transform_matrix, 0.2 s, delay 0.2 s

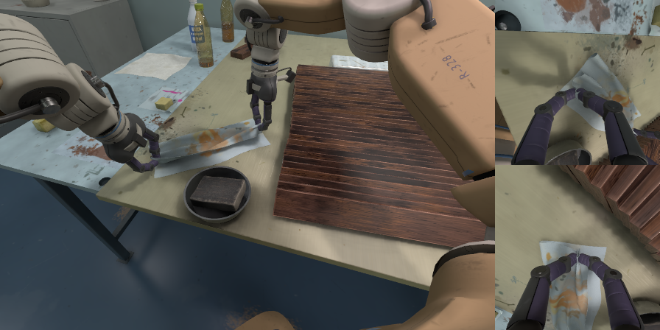R 545 -314 816, 5 1 -100, -99 9 -5, 0, tips 0 -7 146, 0 7 146. L 547 -29 817, 35 -27 -90, 62 -66 43, 0, tips 0 5 146, 0 -7 148. Camera 120 -40 1178, 61 -34 -72, -48 -88 0
right matrix: -0.090 -0.995 0.048 0.545 -0.996 0.090 0.005 -0.314 -0.010 -0.048 -0.999 0.816; gripper: 0.000; thumb: 0.000 -0.007 0.146; index: 0.000 0.007 0.146
left matrix: 0.708 0.616 0.345 0.547 0.704 -0.657 -0.269 -0.029 0.061 0.433 -0.899 0.817; gripper: 0.000; thumb: 0.000 0.005 0.146; index: 0.000 -0.007 0.148

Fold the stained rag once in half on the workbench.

right matrix: -0.104 -0.994 0.032 0.543 -0.995 0.104 -0.002 -0.316 -0.002 -0.032 -0.999 0.801; thumb: 0.000 0.027 0.122; index: 0.000 -0.039 0.109
left matrix: 0.711 0.638 0.296 0.534 0.702 -0.674 -0.232 -0.030 0.052 0.372 -0.927 0.803; thumb: 0.000 -0.028 0.123; index: 0.000 0.041 0.109
